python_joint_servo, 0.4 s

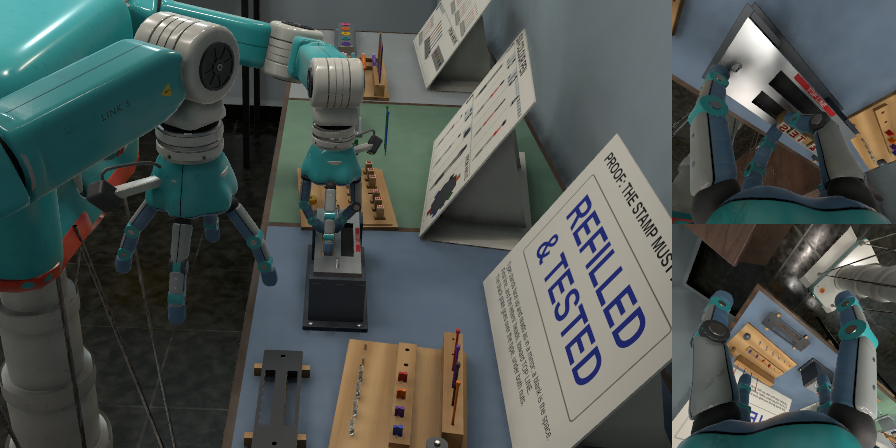R joints 78 87 -52 126 112 -99 -29, 340 -319 251, 0 0 -100, 0 100 0, 126, tips 0 -73 123, 72 0 123, 0 72 123, -72 0 123. L joints 74 29 -59 95 -102 96 81, 442 51 104, 0 -7 -100, 100 8 0, 7, tips 0 10 123, 76 0 122, 0 -11 123, -76 0 121. Torso joints 455. Base. Camera 516 -965 678, -5 87 -49, 100 9 5
right.servo_j([1.362, 1.514, -0.899, 2.202, 1.947, -1.726, -0.514])
right.gripper.move(0.126)
right.move_thumb(0.000, -0.073, 0.123)
right.move_index(0.072, 0.000, 0.123)
right.move_middle(0.000, 0.072, 0.123)
right.move_ring(-0.072, 0.000, 0.123)
left.servo_j([1.286, 0.500, -1.037, 1.651, -1.774, 1.683, 1.412])
left.gripper.move(0.007)
left.move_thumb(0.000, 0.010, 0.123)
left.move_index(0.076, 0.000, 0.122)
left.move_middle(0.000, -0.011, 0.123)
left.move_ring(-0.076, 0.000, 0.121)
torso.move(0.455)
base.move(0.000, 0.000, 0.000)

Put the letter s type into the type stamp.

left.servo_j([1.288, 0.500, -1.039, 1.654, -1.781, 1.682, 1.414])
left.move_thumb(0.000, 0.011, 0.123)
left.move_index(0.075, 0.000, 0.122)
left.move_ring(-0.075, 0.000, 0.122)
